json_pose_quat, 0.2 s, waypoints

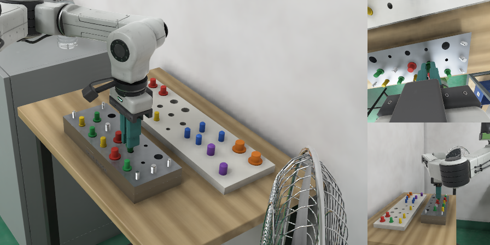R 648 -30 877, 0 0 -100, 0 -100 0, 11. Base. Camera 120 -882 1560, 52 66 -54, 80 -59 5
{"arm": {"position": [0.648, -0.030, 0.877], "rotation": [0.000, 1.000, 0.000, -0.001], "gripper": 0.011}, "base": [0.000, 0.000, 0.000]}

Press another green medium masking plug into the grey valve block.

{"arm": {"position": [0.648, -0.030, 0.867], "rotation": [0.000, 1.000, 0.000, 0.000], "gripper": 0.000}}
